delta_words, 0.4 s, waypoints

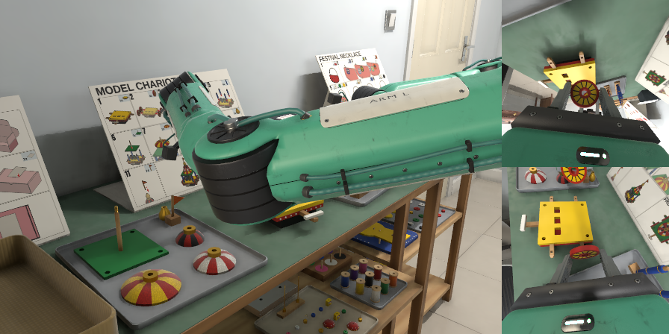R 145 362 1022, -67 69 -27, -56 -23 80, 55. L -19 320 904, 49 79 38, -34 -23 91, 55. Base. Camera 436, 0 33 94, 100 0 0

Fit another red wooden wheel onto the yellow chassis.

R right 0 close 10 L left 28 down 8 near 17 tipnear 6 ccw 11 tipright 11 close 10 B500500500
